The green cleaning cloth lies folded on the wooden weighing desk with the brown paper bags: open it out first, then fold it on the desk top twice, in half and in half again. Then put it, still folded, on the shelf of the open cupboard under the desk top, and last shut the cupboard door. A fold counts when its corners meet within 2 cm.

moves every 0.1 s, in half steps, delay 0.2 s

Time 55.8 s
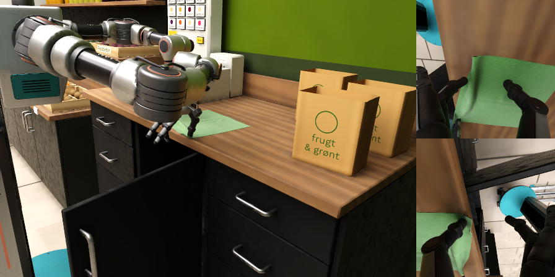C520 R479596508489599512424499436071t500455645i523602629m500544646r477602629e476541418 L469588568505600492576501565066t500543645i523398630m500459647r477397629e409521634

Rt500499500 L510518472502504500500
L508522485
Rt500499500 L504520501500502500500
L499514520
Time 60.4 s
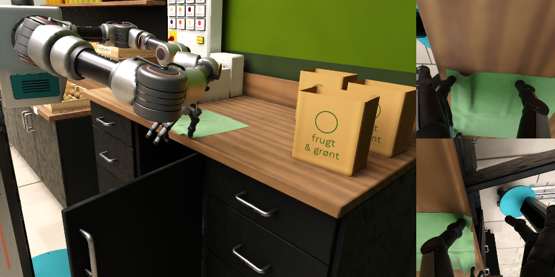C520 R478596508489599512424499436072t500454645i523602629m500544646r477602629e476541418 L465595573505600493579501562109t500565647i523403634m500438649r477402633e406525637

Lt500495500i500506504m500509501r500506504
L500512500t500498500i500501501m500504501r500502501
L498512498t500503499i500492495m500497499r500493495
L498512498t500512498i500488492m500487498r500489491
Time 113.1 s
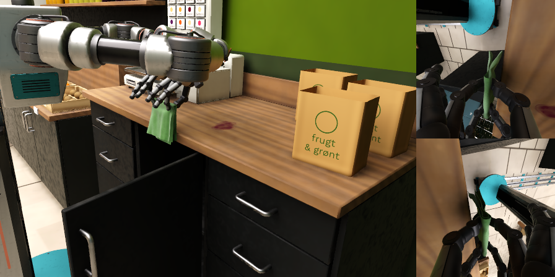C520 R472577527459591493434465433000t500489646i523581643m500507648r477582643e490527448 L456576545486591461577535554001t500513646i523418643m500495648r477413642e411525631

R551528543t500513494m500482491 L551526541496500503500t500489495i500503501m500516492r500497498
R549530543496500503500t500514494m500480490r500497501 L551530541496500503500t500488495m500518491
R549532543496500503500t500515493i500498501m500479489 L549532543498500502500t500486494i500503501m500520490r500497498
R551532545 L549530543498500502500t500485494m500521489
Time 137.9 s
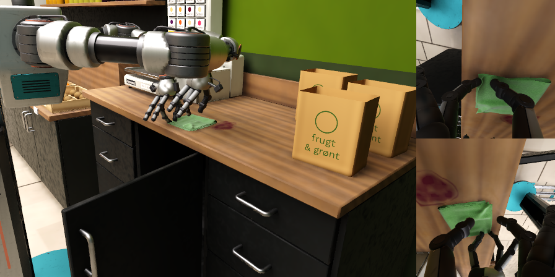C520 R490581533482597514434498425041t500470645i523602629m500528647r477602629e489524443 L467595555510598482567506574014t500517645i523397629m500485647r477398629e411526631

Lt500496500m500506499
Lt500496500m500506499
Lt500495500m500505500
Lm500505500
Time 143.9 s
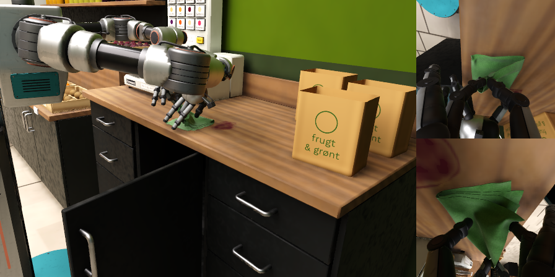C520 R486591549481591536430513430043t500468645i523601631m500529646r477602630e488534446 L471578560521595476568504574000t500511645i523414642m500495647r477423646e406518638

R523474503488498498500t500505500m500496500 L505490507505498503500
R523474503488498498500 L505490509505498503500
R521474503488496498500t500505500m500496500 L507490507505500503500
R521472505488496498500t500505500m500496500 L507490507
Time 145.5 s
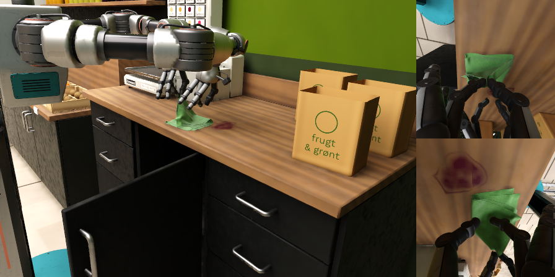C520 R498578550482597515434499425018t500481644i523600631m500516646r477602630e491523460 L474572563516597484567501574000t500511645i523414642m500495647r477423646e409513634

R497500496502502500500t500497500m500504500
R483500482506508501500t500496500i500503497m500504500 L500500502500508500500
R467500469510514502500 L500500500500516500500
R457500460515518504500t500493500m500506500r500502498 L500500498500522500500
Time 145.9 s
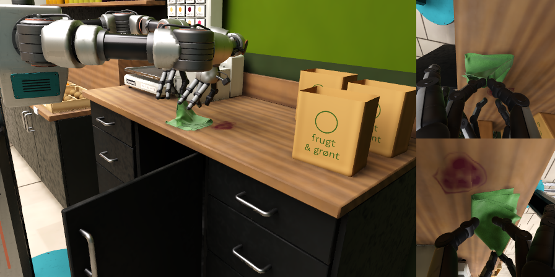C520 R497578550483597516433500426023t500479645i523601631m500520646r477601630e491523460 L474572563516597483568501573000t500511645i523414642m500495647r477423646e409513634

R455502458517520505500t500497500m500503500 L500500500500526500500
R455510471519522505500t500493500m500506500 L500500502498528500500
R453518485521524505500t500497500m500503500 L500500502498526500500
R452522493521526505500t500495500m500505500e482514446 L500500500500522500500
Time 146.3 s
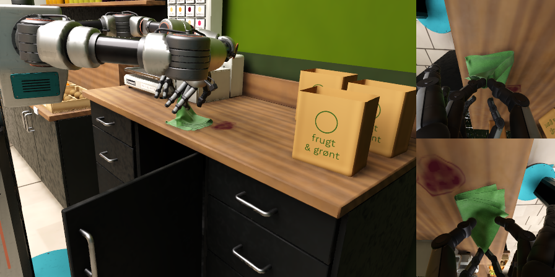C520 R488578541484594530422507437033t500474645i523603629m500525647r477601631e489525444 L474572563513597481580501560000t500511645i523414642m500495647r477423646e409515634

R455524497521526503500t500497500m500503500 L502500500500520500500
R458528500521526503500t500496500m500503500 L502500500500516498500
R462536506517522503500m500502500 L500500500500510498500
R474544514512518502500 L498500500500506500500
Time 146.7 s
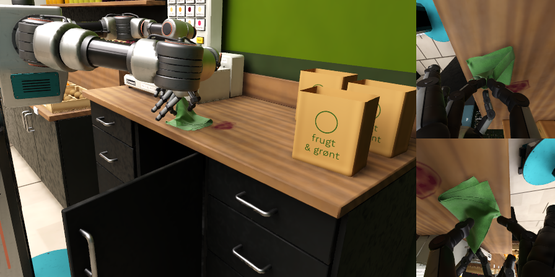C520 R478584541490588547411514456042t500469645i523603629m500529647r477601631e485529431 L474572563509597478589502546000t500511645i523414642m500495647r477423646e409517634

R490544524510516502500t500499500 L500502502
R511530531505508503500
R527516532498500502500
R531506530496498503500
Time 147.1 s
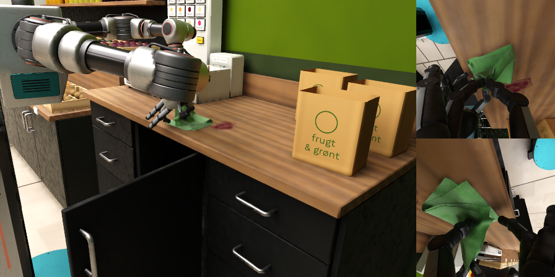C520 R473592545495583556406515470046t500467645i523603629m500531647r477601631e483534429 L474572563509597478591501542000t500509645i523414642m500494648r477423646e409517634

R526502524
R514500514
R505500503500500500500
hold
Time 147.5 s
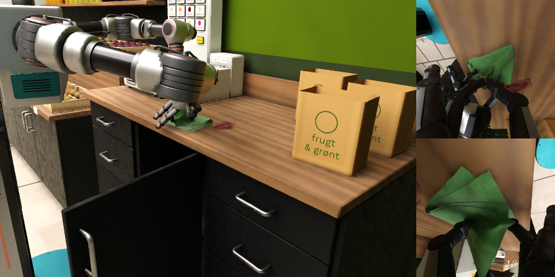C520 R479594551493584554406513469046t500467645i523603629m500531647r477601631e486536436 L474572564509597478591501542000t500509645i523414642m500494648r477423646e409517634

hold
R507500495497492496500 L493510495498492500500
R515500490493482495500t500501500m500499500r500502498 L488522488498486500500
R517498489491480495500 L486526486498484498500
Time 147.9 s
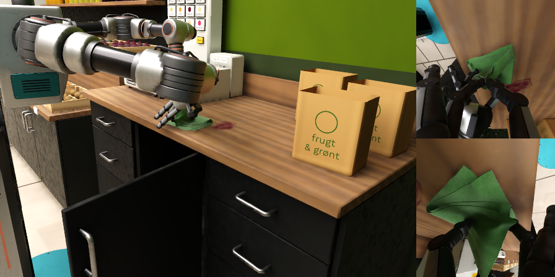C520 R480594551493584554406513468046t500467645i523603629m500531647r477601631e486536437 L474573563509597478590501543000t500509645i523414642m500494648r477423646e409517634

R519498489493480493500e505486505 L486526486498484498500
R519498489491478491500t500504499i500499501m500494499r500501499 L486526488500482500500
R517498491491480491500t500502500i500500501m500499500r500502498 L488526488500482500500
R515498492491480493500t500504499i500499501m500494499r500502498 L488526488500480500500
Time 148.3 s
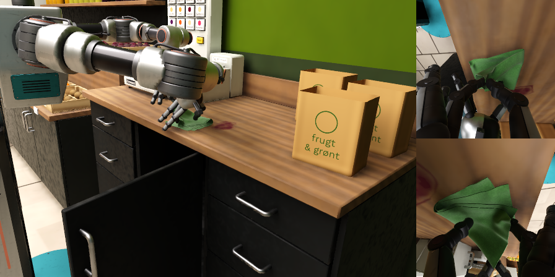C520 R484594548490587547413515453044t500468645i523603629m500530647r477600631e486535438 L471579560513597478584502554000t500509645i523414642m500494648r477423646e408519635

R515500490489480492500t500499500i500500499m500500501 L488528490500480502500
R517500489489480492500t500500501m500501500r500504496 L490526489500480502500e503496495
R513498492491482491500t500500501i500503497 L491526491502480502500e508496497
R507498495495490495500 L493516497502488500500
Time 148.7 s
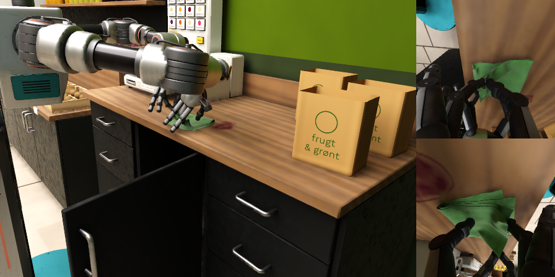C520 R487593546488592539423516438038t500470644i523600631m500526646r477600632e487533440 L468585558515597480575502566000t500509645i523414642m500494648r477423646e409521635

Ri500504496
Ri500504496 L500500500
hold
hold
hold
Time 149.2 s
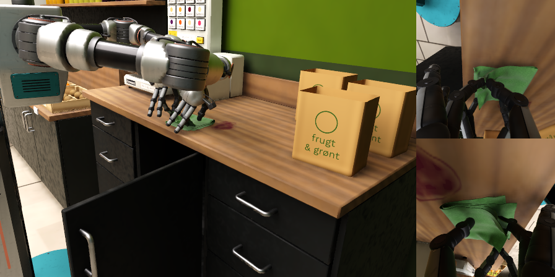C520 R489593545488593535428516433040t500470645i523600632m500528646r477600632e488531442 L467587557517597482570501572000t500509645i523414642m500494648r477423646e409521634

R494502503498490500500
R490502503498478500500
R490500503500476500500
R490500503500476500500
R490502503498476502500
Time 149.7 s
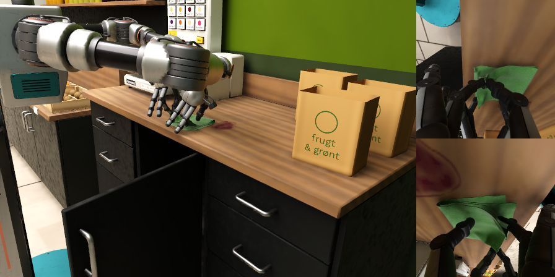C520 R487593545486593533434516427040t500471645i523600632m500528646r477600632e488531443 L467587557517597482570501572000t500509645i523414642m500494648r477423646e409521634

R490502503498478502500
R490500503500478500500
R490500503500478500500t500504499i500503497m500498500r500503498
R492500503498486500500t500506499m500496500
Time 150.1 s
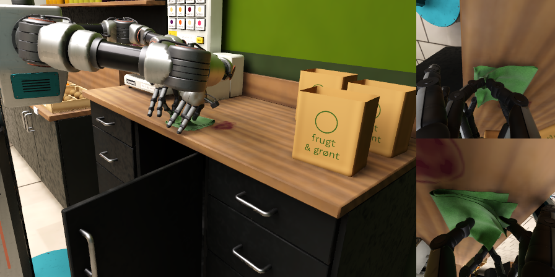C520 R485594545479593529448515416040t500471645i523600632m500528646r477600632e489532446 L467587557516597482570501572000t500509645i523414642m500494648r477423646e409521634

R498500500496494501500t500506500
R500498500t500505500i500503497m500496500
R500498500496500501500t500504500m500496500
Rt500505500m500496500
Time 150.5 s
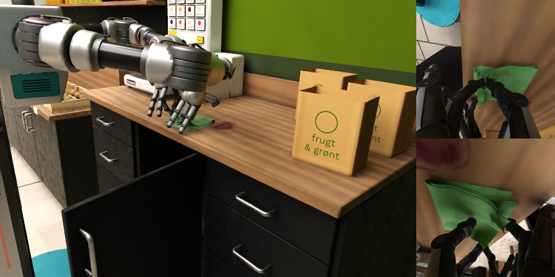C520 R484594546476594525458513410033t500475645i523599632m500526646r477602630e489533449 L467587557516597482570501572000t500509645i523414642m500494648r477423646e409521634

R500500502496498501500t500505500m500496500
Rm500496500
R500498500496500499500t500505500m500496500
R500498498496500499500t500505500m500496500
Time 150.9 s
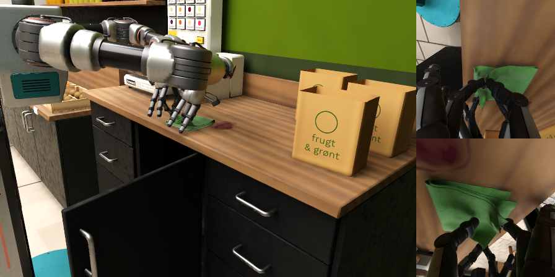C520 R484593546475594523458511410024t500479645i523599633m500521646r477602629e490532450 L467587557517597482570501572000t500509645i523414642m500494648r477423646e409521634

Rm500496500
R500498500498498500500t500505500m500496500
R500498502496498501500t500505500m500496500
R500500502496500501500m500496500
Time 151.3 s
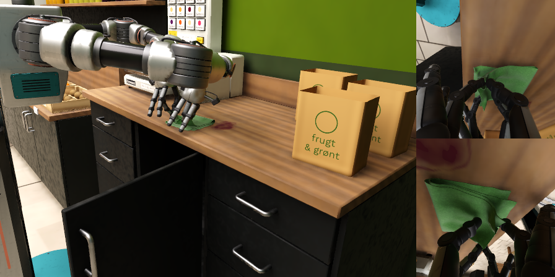C520 R484593546476595521459509409015t500484645i523599633m500517646r477602629e490532451 L467587557517597482570501572000t500509645i523414642m500494648r477423646e409521634

R500500500496500501500t500505500m500496500
R500498500496498501500t500505500m500496500
Rm500496500
R500500500498500500500t500505500m500496500
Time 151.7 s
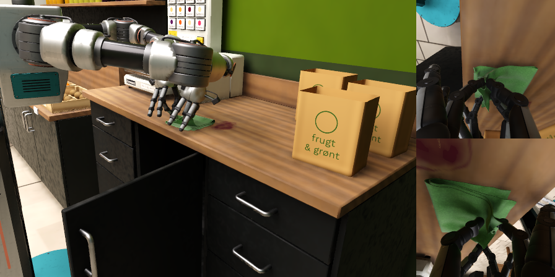C520 R484593546475595518459506409006t500489645i523599633m500513646r477602629e490531453 L467587557516597482570501572000t500509645i523414642m500494648r477423646e409521634

Rt500505500m500495500
Rt500505500m500495500
Rt500506499m500494499
Rt500503498m500496498
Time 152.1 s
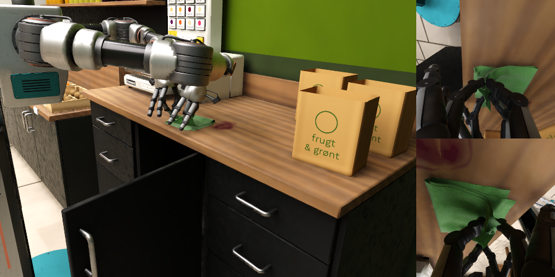C520 R484593546475595516460505409000t500493646i523599633m500510647r477602629e490531454 L467587557516597482570501572000t500509645i523414642m500494648r477423646e409521634

Rt500507497i500502498m500490496r500497502
R500498500t500511495i500499500m500483493r500494505 L500498502
R506488501498506498500t500514493i500496503m500479490r500494505 L505486505500498500500
R515474504496516499500i500495504r500494505 L512468510502494500500
R523460507494526499500i500496503r500494505 L517452518502492502500
R529450508493530497500i500498502r500493505 L522442523502490502500
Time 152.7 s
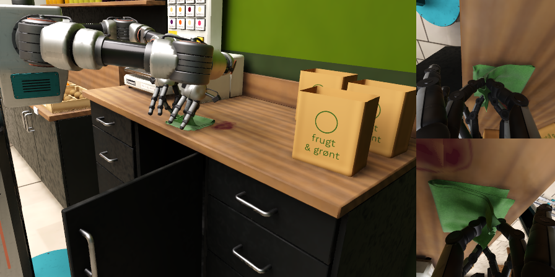C520 R485591546476596516456504410000t500493646i523593637m500510648r477597633e490530454 L468585558517597483569501573000t500509645i523414642m500494648r477423646e409520634

R532446511493528497500i500498501r500493504 L529440528502494500500
R535444517494524499500i500498501r500493504 L533444531502502500500
R536444523496516501500r500493504 L538446535502504500500
R536444527498510500500r500493504 L540448534500506500500
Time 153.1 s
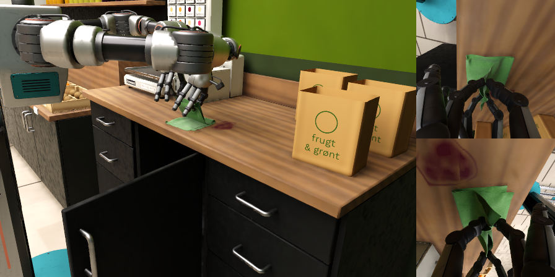C520 R492579548481597516438501421000t500493646i523589640m500510648r477589639e491524456 L474573563517597485565500576000t500509645i523414642m500494648r477423646e409514634

R536442527500508498500i500503498r500493504 L539448532500506500500
R536440525500508498500r500493503 L535444533500506500500
R530438522500508500500 L531440528500506500500
R525434520500506500500 L530436522502506498500
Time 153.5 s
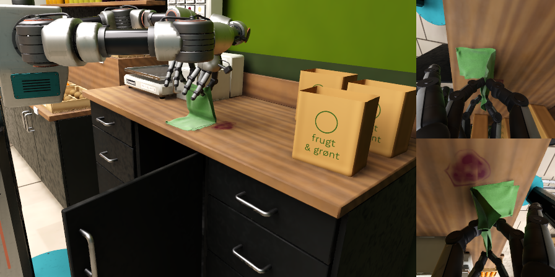C520 R500566554482597516432499427000t500493646i523585643m500510648r477582643e491518463 L482560571516597484569501573000t500509645i523414642m500494648r477423646e409509633

R525432518500506498500 L527434520502506498500
R523432519500506498500 L525434520500506500500
R523432519500506500500 L525434520500506500500
R525434518500506500500 L528436522502506500500
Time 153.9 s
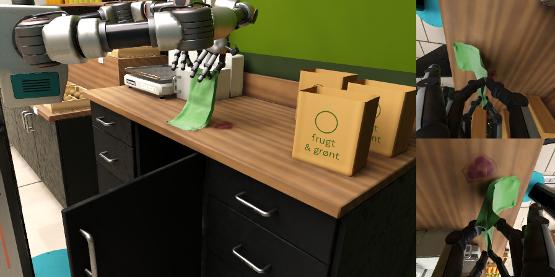C520 R506551558483597517428499430000t500493646i523585642m500510648r477578645e491511470 L489546576515597484572500569000t500509645i523414642m500494648r477423646e410503630

R523438519500506498500 L528440522502504500500
R521444519502506498500 L525448520500504498500
R519456515 L521458515500504498500
R514468512500504500500 L516468514
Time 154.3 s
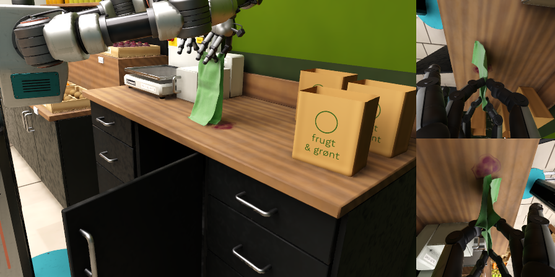C520 R511537562483597518425499434000t500493646i523585642m500510648r477578645e489503478 L495532581514597483575500566000t500509645i523414642m500494648r477423646e412497623

R507482507 L509482507
hold
L500500500
hold
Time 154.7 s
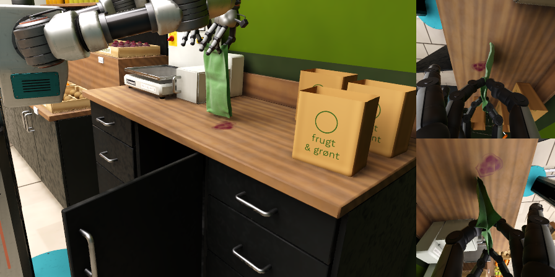C520 R514531565484597518424499435000t500493646i523585642m500510648r477578645e487499483 L497526584514597483576500565000t500509645i523414642m500494648r477423646e414494619

hold
hold
hold
hold
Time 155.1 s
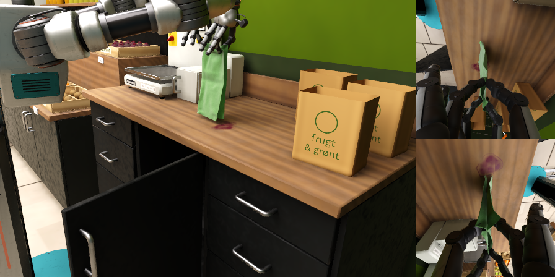C520 R514531565484597518424500435000t500493646i523586642m500510648r477578645e487499483 L497526584515597483576500565000t500509645i523414642m500494648r477423646e414494619

hold
hold
hold
hold
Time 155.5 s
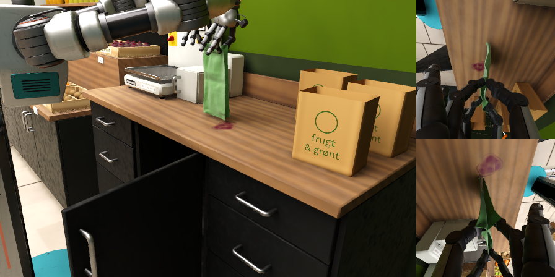C520 R514531565484597518424500435000t500493646i523586642m500510648r477578645e487499483 L497526584515597483576500565000t500509645i523414642m500494648r477423646e414494619

hold
hold
hold
hold
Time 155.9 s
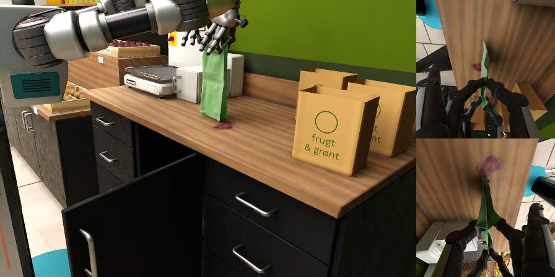C520 R514531565484597518424500435000t500493646i523586642m500510648r477578645e487499483 L497526584515597483576500565000t500509645i523414642m500494648r477423646e414494619

hold
hold
hold
hold
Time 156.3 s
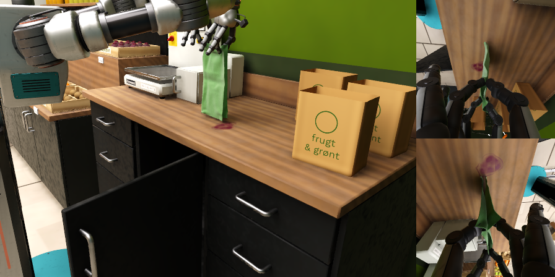C520 R514531565484597518424500435000t500493646i523586642m500510648r477578645e487499483 L497526584515597483576500565000t500509645i523414642m500494648r477423646e414494619

hold
hold
hold
hold
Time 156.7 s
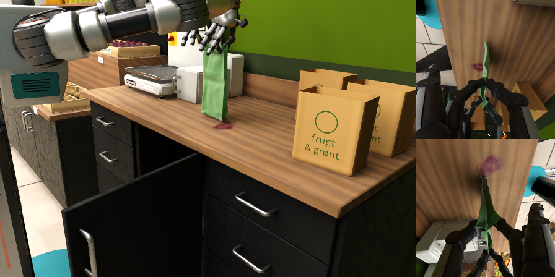C520 R514531565484597518424500435000t500493646i523586642m500510648r477578645e487499483 L497526584515597483576500565000t500509645i523414642m500494648r477423646e414494619

hold
hold
hold
hold
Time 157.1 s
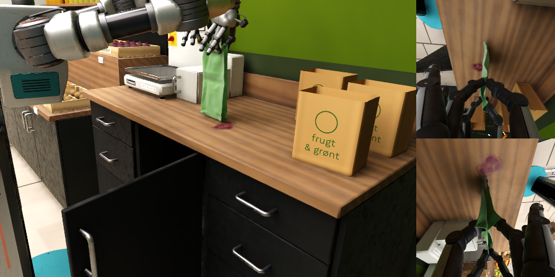C520 R514531565484597518424500435000t500493646i523586642m500510648r477578645e487499483 L497526584515597483576500565000t500509645i523414642m500494648r477423646e414494619

hold
hold
R488514490 L488512490
R475526480 L475526480
R469534470 L467534473
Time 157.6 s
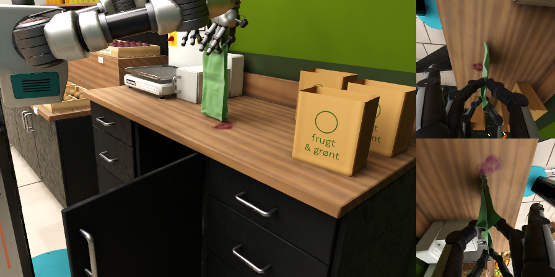C520 R513531565484597518424500435000t500493646i523586642m500510648r477578645e487499483 L497526583515597483576500565000t500509645i523414642m500494648r477423646e414494619

R467538467e510516446 L465538469500502500500
R465540469 L465540469
R465540469 L463540471
R465540469 L463540471
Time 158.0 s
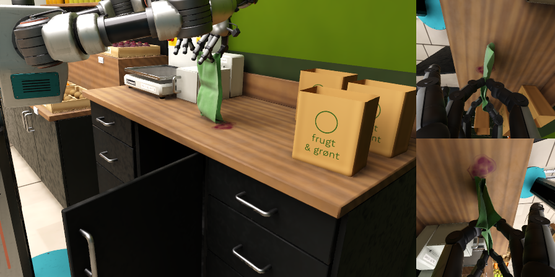C520 R506539558485597519424500436000t500493646i523586642m500510648r477578645e489503473 L490535577515597483576499565000t500509645i523414642m500494648r477423646e411497626

R465542469 L465540471
R465542471 L467542469
R465542471 L465542471
R467542471 L465542473
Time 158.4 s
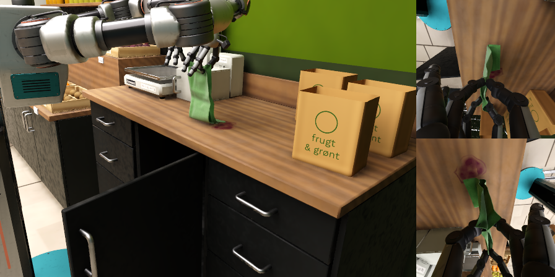C520 R498549551485597519424500436000t500493646i523586642m500510648r477578645e490508462 L482544570515597483576499565000t500509645i523414642m500494648r477423646e409500630

R467542471 L465542471
R465542471 L465542471
R465540471 L465542471
R467540471 L467540473
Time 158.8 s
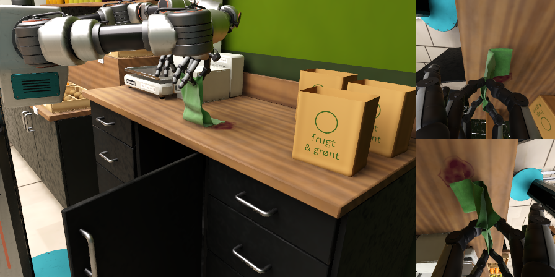C520 R490558545484597519424500436000t500493646i523586642m500510648r477578645e490513453 L474553564515597483576499564000t500509645i523414642m500494648r477423646e408504633

R470538474 L470538476
R476530477 L475530480e500504500
R481522485e497506480 L481522485
R491512491e497496492 L491512491
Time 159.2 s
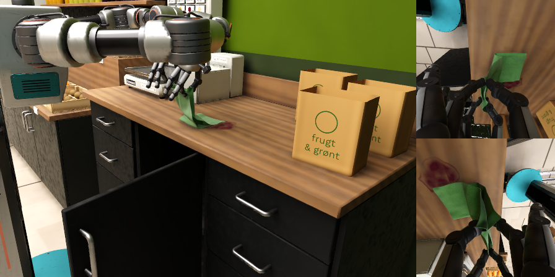C520 R483567539484597519424500436000t500493646i523586642m500510648r477578645e489517446 L467562558515597483576499564000t500509645i523414642m500494648r477423646e408508634

Re499498496
hold
hold
hold
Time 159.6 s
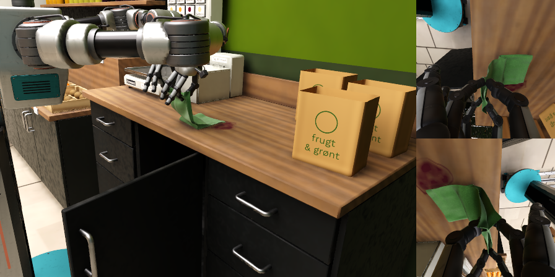C520 R481569537484597519424500435000t500493646i523586642m500510648r477578645e489518443 L465564556515597483576500564000t500509645i523414642m500494648r477423646e408509634

hold
hold
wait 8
R477494481 L479494481
R456488464 L456488464
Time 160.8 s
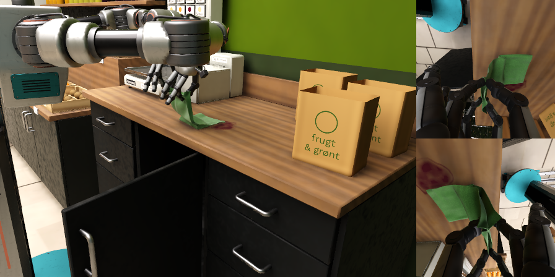C520 R481569537484597518424500435000t500493646i523586642m500510648r477578645e489518444 L465564556515597483577500564000t500509645i523414642m500494648r477423646e408508634

R453484459 L451484459
R458486464 L458486464
R477494479 L477494479
hold
